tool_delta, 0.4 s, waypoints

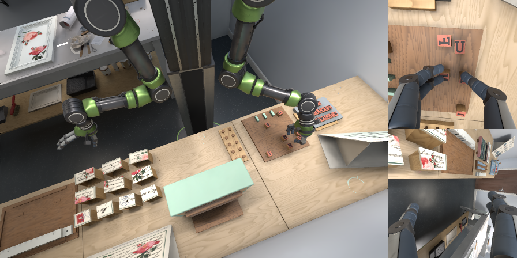R -625 717 306, -67 65 -36, -57 -76 -31, 126, tips 0 -75 146, 12 74 147, -12 74 147. L 445 878 377, 1 100 5, 29 5 -96, 32, tips 0 25 146, 12 -24 147, -12 -24 147. Base. Camera 1799, -9 89 45, 100 10 0

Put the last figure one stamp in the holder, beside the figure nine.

R500500500500500500500i500500500m500500500 L355536504499498501500t500500500i500500500m500500500
